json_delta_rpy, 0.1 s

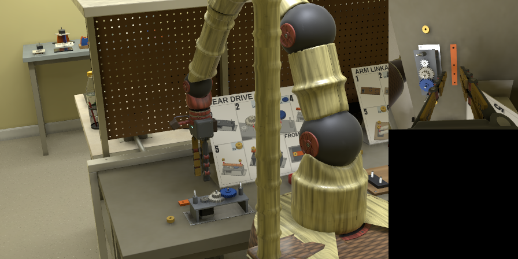R 553 57 99, -2 -1 -100, 99 -14 -2, 36. Base. Camera -763 663 783, 86 -38 -35, -42 -91 -5

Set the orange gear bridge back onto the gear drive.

{"arm": {"position": {"x": 0.2, "y": 0.2, "z": -7.8}}}
